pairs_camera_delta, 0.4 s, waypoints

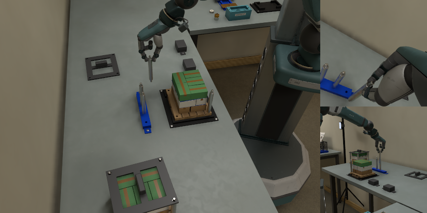R -35 -167 961, 0 77 64, -100 -2 2, 2, tips 15 34 124, 16 58 125, 6 45 64. Base. Camera 769, -1 -69 -72

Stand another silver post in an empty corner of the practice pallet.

position x=+98 y=-55 z=-27 rotation rx=+0.0 ry=+0.7 rz=+0.3 grip=-2 thumb thumb_x=+1 thumb_y=+9 thumb_z=-3 index index_x=+1 index_y=-8 index_z=-3 middle middle_x=+0 middle_y=+0 middle_z=+0 | base forward=+0 left=+0 turn_left=+0.0
